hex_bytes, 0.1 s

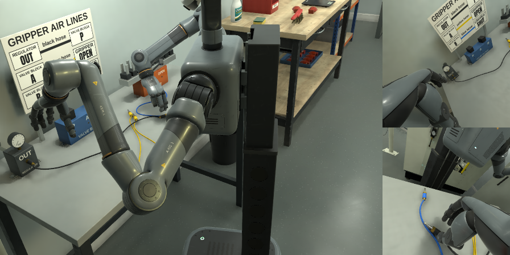R -176 777 1427, 8 100 4, 43 0 -90, 26, tips 17 26 124, 25 67 125, 6 68 124, -13 40 67. L -414 549 911, 0 100 0, 81 0 -58, 96, tips 17 13 122, 29 -106 123, 6 -107 125, -18 -107 121. Base. Camera 1687, -3 53 85, 100 6 0

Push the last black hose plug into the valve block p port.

7FA80787A7F080380FBB7800800800800800800800800800800800800800800800800800800000800800800800800800800800800800800800800800800
